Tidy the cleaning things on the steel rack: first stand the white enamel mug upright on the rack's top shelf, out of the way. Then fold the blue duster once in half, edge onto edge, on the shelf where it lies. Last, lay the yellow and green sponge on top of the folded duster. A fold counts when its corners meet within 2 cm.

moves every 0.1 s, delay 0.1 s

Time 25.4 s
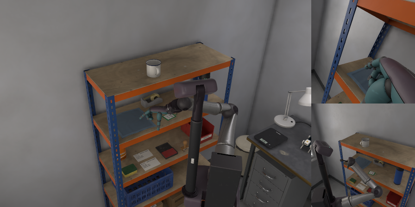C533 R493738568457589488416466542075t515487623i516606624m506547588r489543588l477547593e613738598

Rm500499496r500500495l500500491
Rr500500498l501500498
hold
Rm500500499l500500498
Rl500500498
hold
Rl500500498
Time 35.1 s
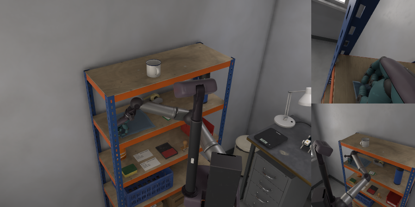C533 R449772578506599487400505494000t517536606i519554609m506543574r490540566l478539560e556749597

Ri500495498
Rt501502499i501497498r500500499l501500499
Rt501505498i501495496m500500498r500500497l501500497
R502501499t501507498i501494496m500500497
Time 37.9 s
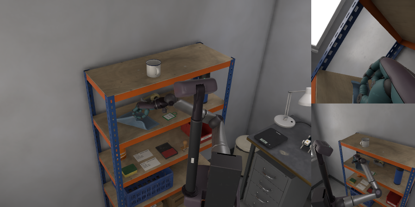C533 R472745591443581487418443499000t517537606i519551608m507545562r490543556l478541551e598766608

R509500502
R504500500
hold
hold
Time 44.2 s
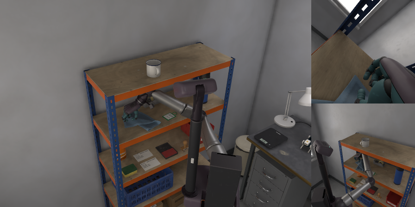C533 R459762604482598506414488451012t518528606i517566608m507544574r490540566l479539559e569753603

R484512487506500489500
R483516487507500488500
R487516489506500491500
R493516493504500494500
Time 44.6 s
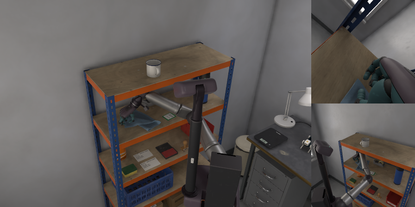C533 R455767601494599512413501451012t518528606i517566608m507544574r490540566l479539559e561751600

R498513497
R500510498
hold
hold
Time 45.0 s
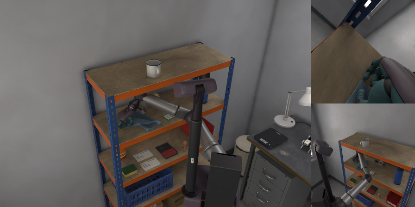C533 R454771600498599515413505451012t518528606i517566608m507544574r490540566l479539559e559750598

hold
hold
Rt500505500i501495500
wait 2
R501500498i500495500
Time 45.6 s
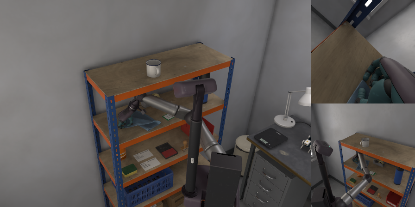C533 R454771600498599515413505451007t517531606i518563608m507544574r490540566l479539559e559751599

R501501499i500495500
R501502499t500498500i500495500
R501502499t500496500i501495500
R500503499i501495500
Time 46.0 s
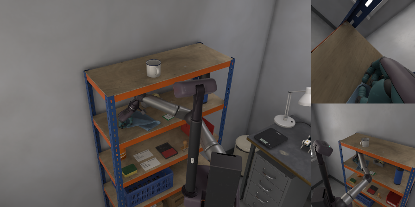C533 R454772600498599515413505451003t518533606i518557608m507544574r490540566l479539559e559751599

hold
Ri500496500
Ri500496500
hold
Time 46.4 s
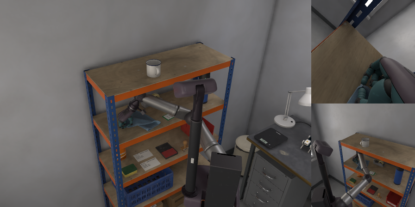C533 R453772600497599515413505451003t517530605i519552607m507544574r490540566l479539559e559751599

R502501500i500496500
Rt500502501i500499500
R502502500t501505499i501497498m500500498r500500498l500501498
Rt501507499i501495497m500500497r500500497l501500497
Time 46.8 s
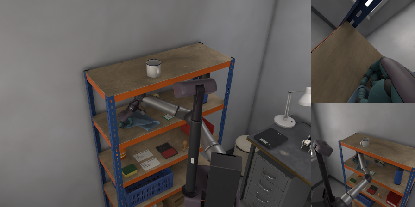C533 R453772600498599515413505451001t517530605i520549607m507544574r490540566l479539559e559751599

R501502499t501506498
Rt500505499i501494497m500500497r500500497l501501497
Rt500505498i501493496m500500497r500500497l501501498
Rm500500497l500500498
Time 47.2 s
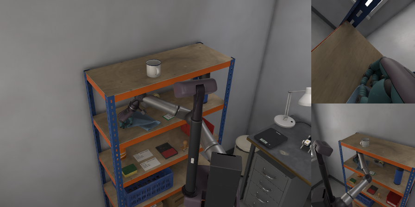C533 R454772600498599515413505451000t518535606i520550607m507544571r490540563l479539556e559751599

Rm500500497r500500497l500500498
Rt501505498m500500497l500500498
R501498499500500501500m500500497r500501497l500501498
R501492500498500505500m500500497l500501498
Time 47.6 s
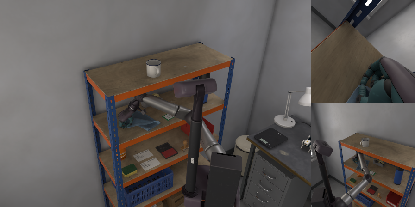C533 R454772600497599515413505451000t518535606i520550608m507544567r491540559l479540554e559751599

R502485502496501510500i501492495m500500497
R504476504493502515500m500501498r499501499
R506470507492502518500t500503499i501494497l500501499
R507467508491503521500t500502499i500495497m500500501r499501500l500500501e525517512
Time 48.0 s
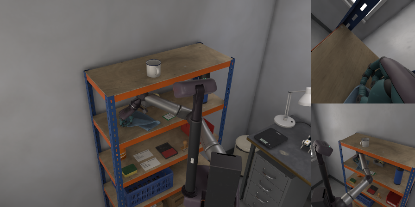C533 R453768601489599511413496452000t518535606i520550608m507544563r490541557l479541552e562752600

R508468510492504522500m500500502r500501501e527521512
R511469513493506522500m500500503e528523512
R513471516494507522500m500500502r500500501e530522511
R516472520495509522500r500500501l501500501e535522509
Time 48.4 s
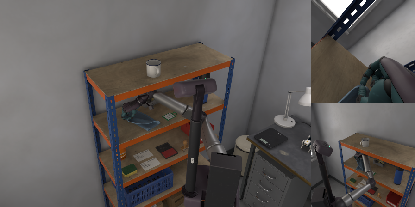C533 R455758604466594502415471457000t517535606i520550608m507544565r490542558l478541553e572758604

R519475525497511521500e534521508
R521480532499513518500m500500501e533518506
R521486540502515514500e531512504
R518498546504517508500e527506502
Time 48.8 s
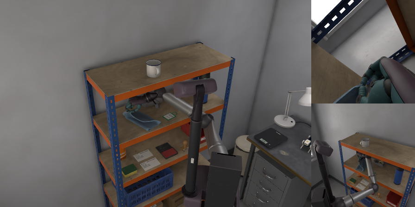C533 R459749613446584504420449468000t517535606i519550608m507544566r490542559l479541553e583764607

R515508548507517503500e520501501
R510519546507515498500e513500500
R506526542507513496500e508499500
R503529536506511496500e505502500
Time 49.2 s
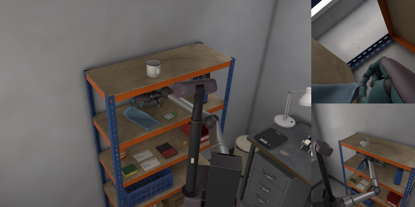C533 R464750629443580519418446480000t517535606i519550608m507544567r490542559l479541553e591766608

R501529529505509497500e504504500
R500523519503507498500e502506500
R500515511
hold
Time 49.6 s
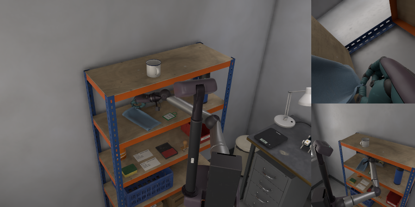C533 R464760640448580529415450487000t517535606i519550608m507544567r490542559l479541553e592767608

hold
R501500499
hold
hold
Rt501501499i501497497m500500501r500499501l501500501
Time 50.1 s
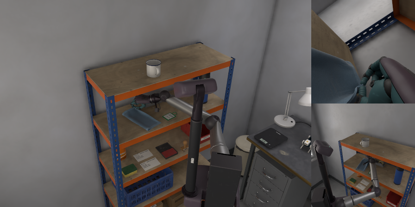C533 R464762642449581530414450488000t517535606i519550608m507544567r490542559l479541553e592767608

Rt500497501i499505499m500499503r500498503l501499502
Rt500493502i498515500m500499504r500498504l500498503
Rt500492501i497517500m499500506r500498504l499499502
Rt500494500m500500502r500499503l500500502
Rm500500502r500500502l500500502
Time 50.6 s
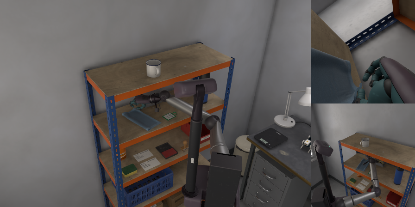C533 R464762642449581530414450488011t517528607i517564608m506543572r490539563l478539556e592767608

Rt500499499m500500502
Rr500501501l500500502
R505497500500501500500r500501501
R512495502498503500500
R524491501496507500500r500500501
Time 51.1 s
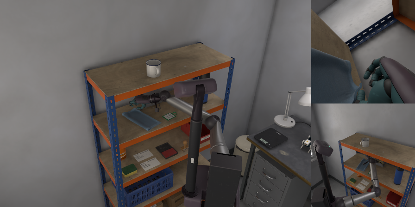C533 R465762642449581530414450489015t517526606i517568608m506544574r490540565l478539559e592767608

R535489497492511499500e532484496
R542488489489515499500e538480494
R544488482487517498500e543475490
R544490477487518498500e541473488
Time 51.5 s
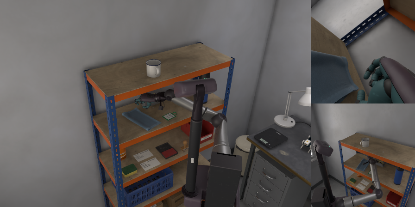C533 R476759641454584529413451504015t517526606i517568608m506544574r490540566l478540559e602763607

R545491473486518498500e541471485
R546492470486518498500e542472482
R549494466486519498500e542472479
R550495463486519498500e542474476
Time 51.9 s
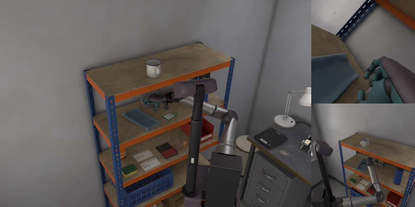C533 R491756633461589524416455529015t517526606i517568608m506544574r490540566l478540559e616754603

R551497459486518498500e542477474
R552498457486518498500e541479472
R553499455486517498500e541481469
R550500457487516498500e537483469
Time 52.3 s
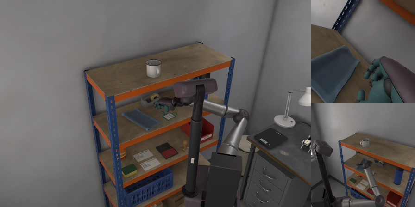C533 R508755620468593518423463553015t517526606i517568608m506544574r490540566l478540559e630746595

R545500461489515498500e533486471
R536500468491512498500e525490477
R526499477493508499500
R515499486
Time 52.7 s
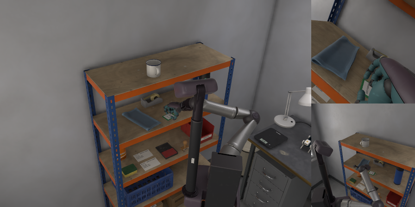C533 R523756608472595512433472569015t517526606i517568608m506544574r490540566l478540559e642741585

R507499493497502500500
hold
hold
hold
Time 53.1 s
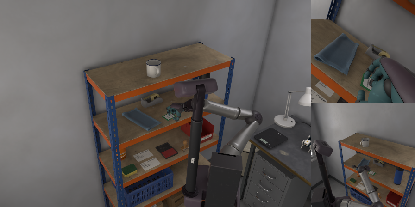C533 R525756605472596509435474571015t517526606i517568608m506544574r490540566l478540559e645740583

R494499504502498499500t501505500i501495500
R485500510503496498500
R472501520505492498500t500504500i501495500e475500519
R461501528507489497500t500502500i501494500e466503526
R453502535508486497500i500495500e459506530
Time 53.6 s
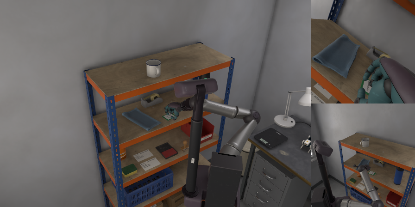C533 R521756608473596511432473568008t518530606i518563608m506544574r490540566l478540559e641739585

R449502538509485497500t500501500i500494500e454507530
R448503539510484496500t500503500i501494500e451508529
R448504538510484495500t500504500i501494500e448510527
R448505537509483494500t500504500i501494499e445512525
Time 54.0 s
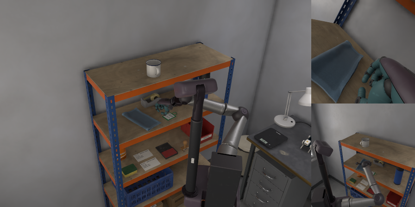C533 R505757621475596515420471553003t518532606i518557608m506544574r490540566l478540559e626741595

R449507536509482493500t500504500e443514522
R451508535508481492500e440514519
R452508533508481491500t500503500e438514515
R453509532507481491500t500503500e434513511
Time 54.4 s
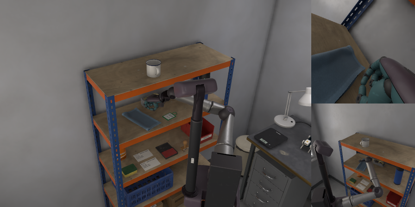C533 R488759633479596520409474533000t518537607i519552608m506544574r490540566l478540559e607745602

R454510531507481491500t500504500e432511506
R460514528506484490500t500505500e437509500
R468517523505488490500t500501499i500498499e443506497
R479519516503493491500t500502498i500497498m500500498r500500498l501500499
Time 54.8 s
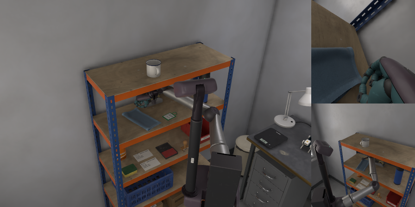C533 R473763644485596523402483511000t518540607i519552608m506544574r490540566l478540559e585749605

R489519511502496493500m500500497r500500497l501500498
R495516507m500500497l500500497
R498513504m500500497r500500497
R499508502t501503498i501496498m500500497r500501498l500500498
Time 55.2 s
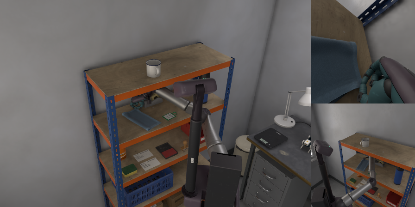C533 R467769649492597524400491504000t517540606i519551607m506544572r490540564l479540557e574750604

Rt501506497i501494497m500500497r500501498l500501498
Rm500500497r500500497l501501498
Rm500500497r500500497l501501498
Rm500500497l500501498
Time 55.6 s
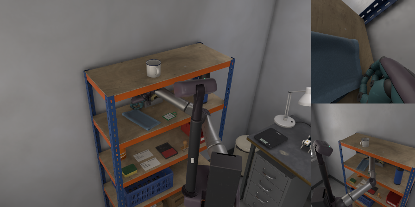C533 R467771650493597525400491504000t518540606i519550607m506544567r490540560l479541554e574751604

Rm500500497r500501497l500500498
R501501499m500500497l500500498
R501502499m500501498l500501498
R501503499m500501498r499501499
Rr499501499
R501497499500501501500
R501488497500501503500r500501499
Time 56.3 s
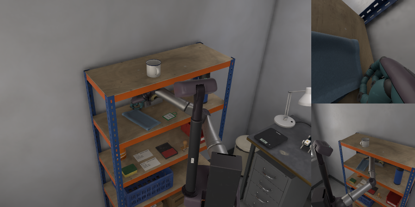C533 R466771650492597525400491504000t518540606i519550607m507545563r490542556l478542551e574751604

R508479492500503507500e516499503
R519473483498507510500
R534475475497512512500
R543481469495515512500t501506497
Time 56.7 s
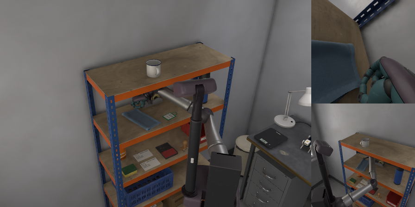C533 R469765647486596524402484509000t518540606i519550607m507545563r490543556l478542551e579751604

R549487465494518512500e572492496
R551490463493519512500e571491490
R553491461493519511500e569490485
R554492459492519510500e566486479
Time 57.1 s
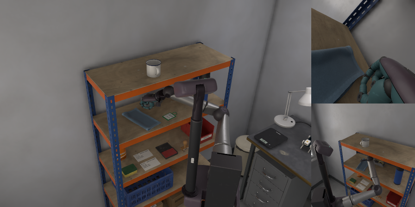C533 R485760637478595522409472530000t518540606i519550607m507545563r490543556l478542551e602748604

R555492457491518508500t501504498i501496498m500501499r500501499l500500499e561486476
R555492456490517506500t500501499i500499499m500500501r500500501l500499501e556486473
R555493455490517504500m500499503r500499502l501499502e552487471
R555493455490516503500m500499504r500499503l501499503e548489469
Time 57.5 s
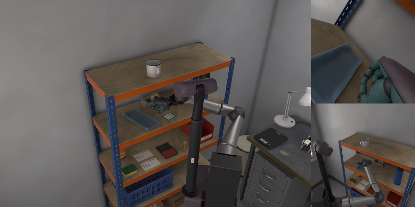C533 R503758623473595518420467551000t517540606i519551607m507545563r490543556l478542551e624743597

R552494457490515502500m500499504r500499503e544491469
R548495461490513502500l500499502e539494470
R538495468492511501500e530496476
R527496477494507501500m500500501r500500501e520498482
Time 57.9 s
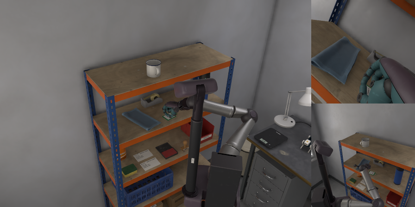C533 R520756610472595512431471566000t517539606i519551607m507544567r490542559l478540554e639740587

R516497486496504500500e511499490
hold
Rt500501499
Ri500499499
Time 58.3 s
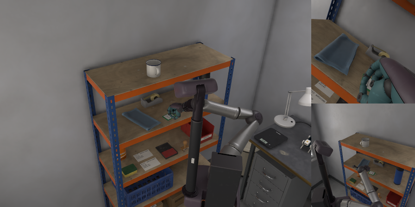C533 R525756606472596510435474571000t517539606i519551607m507544568r490542560l478540554e645739582

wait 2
Rt501500501i500500501m500500501
Rt501492510i498511513m499499512r500498504l501500501
Rt500475518i498531520m498509537r500497525l503494511
Rt497458517i501546516m497537553r497522555l501504539
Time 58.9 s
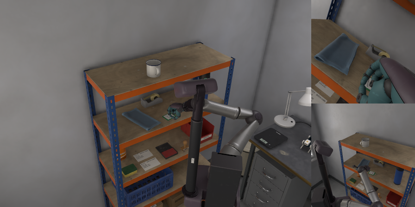C533 R525755605473596509435474571000t518535611i518557615m506542574r490540562l479540555e645739582

Rt497458508i503540505m498561544r497559556l496535552
Rt499472500i504525497m499554522r497563537l492567536
Rt500487498i502511497m500531504r500544509l493562511
Rt500495498m500512499r501519499l495534495
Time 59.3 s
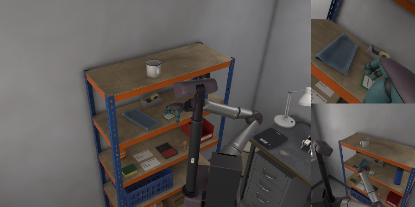C533 R525755606473596509435474571095t516491624i520603625m504600626r487594624l475583609e645739582

R501500498t499498500r500509498l499511495
Rm500502500l500504498
R501500494500501500500t500509501i500491501m500494500r500497499l500495503
R502501485499501500500t500507501m500494500
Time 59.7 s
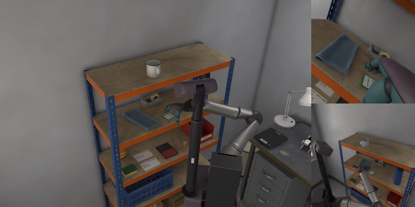C533 R525756605472596509435474571096t515488623i521606624m504606625r487606622l472604602e645739582

R503502470497503501500t500507501i500492501r500495500
R504504455496504501500t500503500m500494500r500495500e504490490
R501510445495505501500t500506501i500497501m500498501r500495500e501486490
R496519441494505502500t500501500i500499500m500496500e496484493
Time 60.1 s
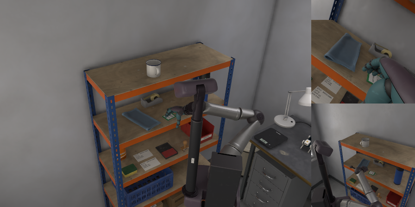C533 R526757595472596507437476574086t515497624i521596625m504598625r488599621l472597606e646737580

R488530447495504502500e488480497
R479542457496503502500e478477503
R472550467497502502500e468474508
R468554473497502502500e458472511
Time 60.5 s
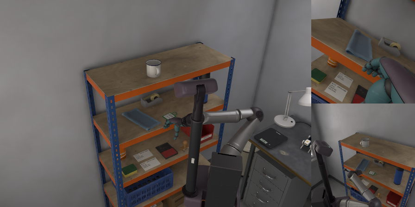C533 R522767579470595504441478578083t515498624i521596625m504596625r488597621l472597606e643731578

R467556475498501502500e448472514
R467556476498501502500e438475517
R467556477499501503500e429481521
R467555478499502503500e420491524
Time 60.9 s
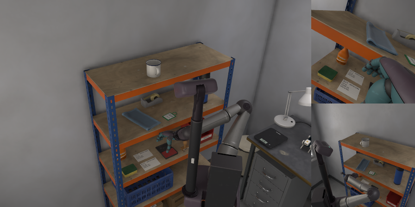C533 R511786571468595502443480580084t515497624i521596625m504596625r488597621l472597606e627722583

R467556477499502503500e414503527
R467555477499502502500e411517528
R466555480499502502500e412529527
R465554484498502502500
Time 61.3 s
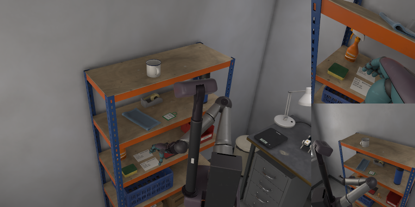C533 R500804564466594501445479581084t515497624i521596625m504596625r488597621l472597606e600721591

R463552493
R461547504498501501500
R461540516498501500500
R462533527497500499500
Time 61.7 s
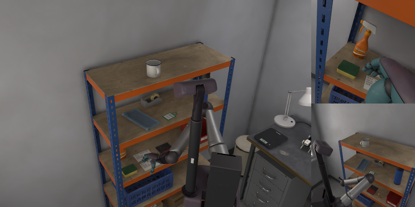C533 R487821562464593499447481583084t515497624i521596625m504596625r488597621l472597606e576734597

R463526535497500498500
R464521540497500498500
R466517540497500499500
R468515539497500499500
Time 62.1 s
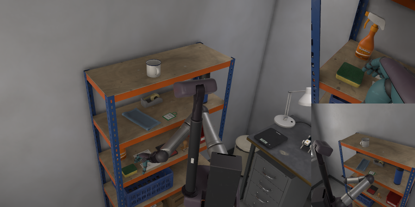C533 R474830573467594496447485583084t515497624i521596625m504596625r488597621l472597606e570743600

R474511532
R481508523
R490504513499501500500
R495501506
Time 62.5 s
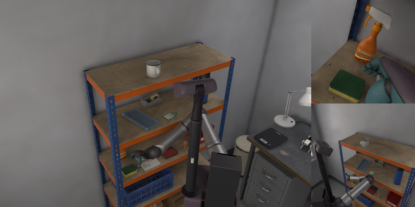C533 R465834583468594493446487583084t515497624i521596625m504596625r488597621l472597606e568747601

R499500502500500500500
R500499500
hold
hold
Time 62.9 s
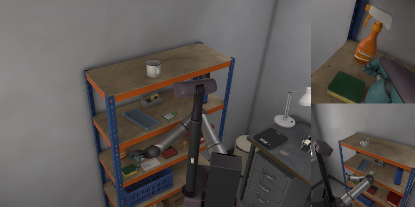C533 R465835585468594493446488584084t515497624i521596625m504596625r488597621l472597606e568747601

R494504498
R487510498
R481518497
R480524498
R486528498
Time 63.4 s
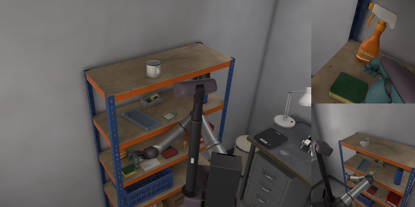C533 R461838584468594493446488583084t515497624i521596625m504596625r488597621l472597606e564750600

R492528498
R497523498
R500517499
hold
